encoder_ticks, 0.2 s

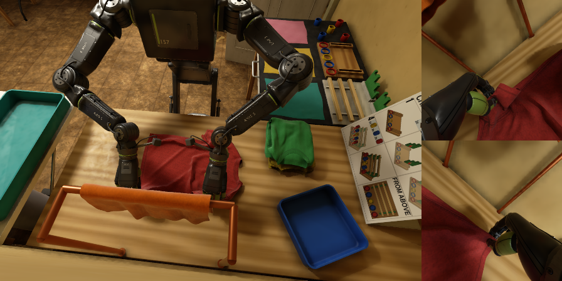R joints 62 30 -83 89 22 -59 69, 595 -94 45, 18 1 -98, 98 9 18, 0, tips 15 43 122, 19 59 126, 3 56 125, -12 51 122, -28 53 110. L joints 88 38 -118 94 29 -44 89, 595 171 65, 18 -2 -98, -98 9 -18, 0, tips 16 -44 122, 21 -60 126, 5 -58 125, -13 -53 121, -28 -55 109. Torso joints 440. Base. Camera 820 196 812, -51 -5 -86, -9 100 0
2751,2391,1105,3061,2293,1382,2837,0,15,43,122,19,59,126,3,56,125,-12,51,122,-28,53,110,3051,2484,709,3117,2377,1552,3059,0,16,-44,122,21,-60,126,5,-58,125,-13,-53,121,-28,-55,109,440,0,0,2048

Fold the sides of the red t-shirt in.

2742,2417,1099,3120,2239,1374,2870,0,18,68,110,19,40,118,4,49,122,-12,51,122,-28,54,110,3052,2528,713,3199,2291,1518,3107,0,19,-65,111,20,-42,118,5,-50,122,-13,-53,121,-28,-56,109,438,0,0,2048
